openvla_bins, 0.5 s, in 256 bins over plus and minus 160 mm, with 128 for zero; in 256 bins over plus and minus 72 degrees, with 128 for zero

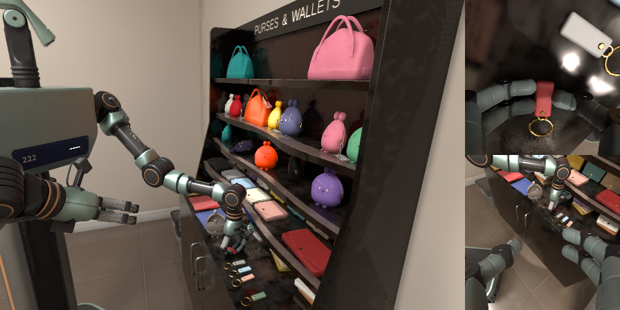R -237 124 556, 35 33 87, 93 -3 -37, 46, tips 0 -32 145, 12 31 147, -12 31 147. L 5 368 1003, -2 96 28, -70 19 -69, 15, tips 0 18 129, 12 -14 130, -12 -15 130. Camera 630, 1 -96 -28

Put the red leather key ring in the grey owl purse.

128 128 128 128 128 128 93 128 128 128 128 128 128 128 128 128 127 114 124 128 129 126 0 128 128 128 128 128 128 128 128 128
